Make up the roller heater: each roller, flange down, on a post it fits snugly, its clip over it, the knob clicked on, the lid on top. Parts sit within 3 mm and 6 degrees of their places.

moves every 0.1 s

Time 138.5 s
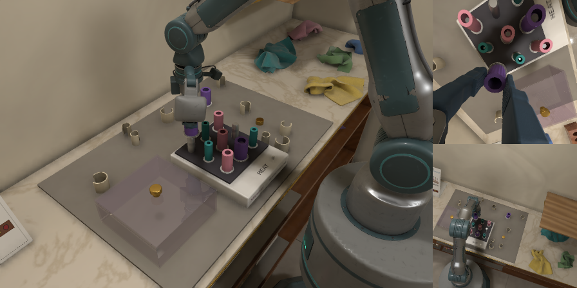C541 R484640434500600499513499401035e553521399

R501503500499500502500
R502508501499500503500
R502515501499500503500
R501519500
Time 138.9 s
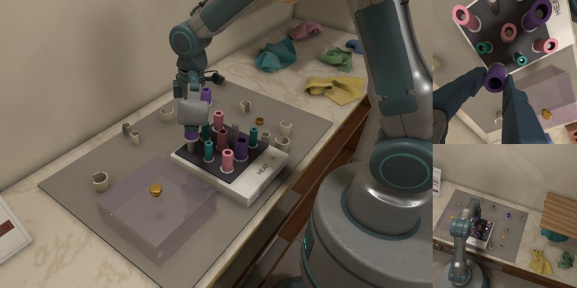C541 R484645434497600498513498401035e553521400

R501526499
R501528500
R501523500
R502515500
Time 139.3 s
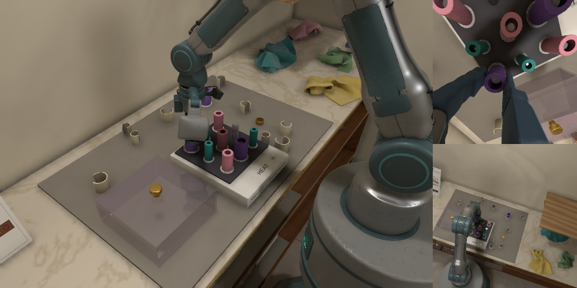C541 R483655434497600498514498401035e548525403

hold
R502501500
hold
hold
R501499500
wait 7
R501499499500500500515
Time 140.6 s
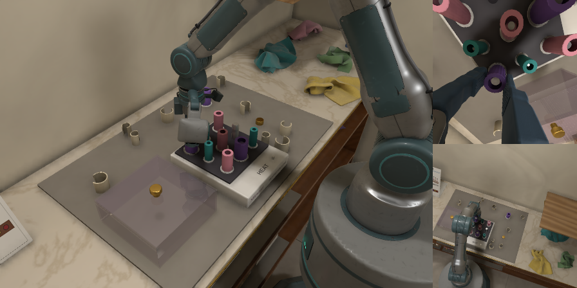C541 R483656434497600498514498401035e547526403

R502499499500500500514
R502500499
R502500499
R501499499
